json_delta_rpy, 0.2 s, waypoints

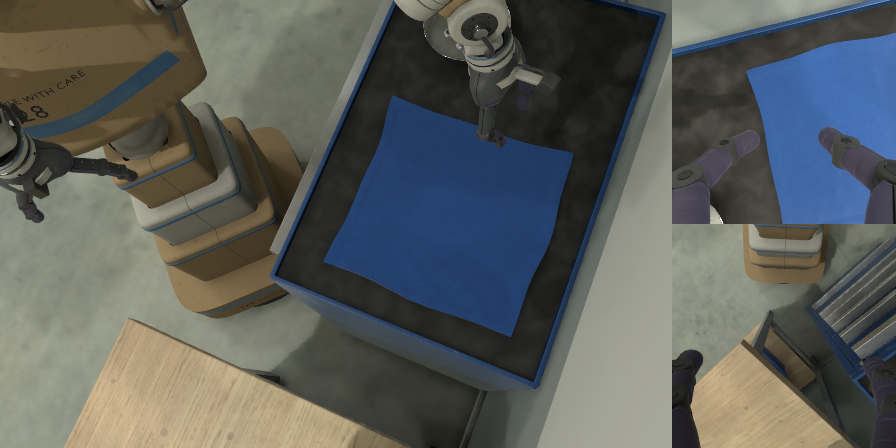R 284 5 1190, 0 0 -100, 0 100 0, 126, tips 0 -74 146, 0 74 147. L 411 613 1125, 25 20 -95, 57 -82 -3, 47, tips 0 36 147, 0 -28 147. Camera 715 351 1947, -30 -3 -95, 37 92 -15

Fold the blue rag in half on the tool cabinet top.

{"right": {"position": {"x": -0.3, "y": -0.2, "z": 0.0}}, "left": {"position": {"x": 32.9, "y": 63.7, "z": -26.6}, "rotation": {"roll": 2.5, "pitch": -5.9, "yaw": 9.0}, "grip": 0.24, "thumb": {"thumb_x": 0.0, "thumb_y": -8.6, "thumb_z": -1.3}, "index": {"index_x": 0.0, "index_y": 4.4, "index_z": -1.2}}}
